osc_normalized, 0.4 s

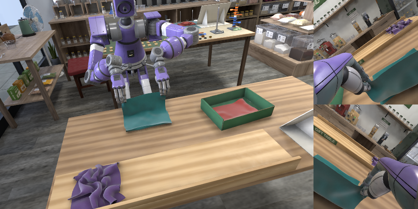R 618 -104 121, 26 0 -96, 96 0 26, 0, tips 15 39 125, 20 51 126, 5 49 126, -13 47 121. L 613 104 119, 26 0 -97, -97 0 -26, 0, tips 14 -40 125, 20 -51 126, 5 -48 126, -13 -47 122. Base. Camera 1483 -79 658, -81 14 -57, 22 97 -7

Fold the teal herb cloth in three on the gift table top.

[0.088, -0.001, -0.089, 0.002, 0.094, 0.006, 1.00, 0.000, 0.000, 0.000, 0.000, 0.000, 0.000, 0.000, 0.000, 0.000, 0.000, 0.000, 0.000, 0.143, 0.007, -0.084, -0.003, 0.089, -0.001, 1.00, 0.000, 0.000, 0.000, 0.000, 0.000, 0.000, 0.000, 0.000, 0.000, 0.000, 0.000, 0.000, 0.000, 0.000, 0.000]
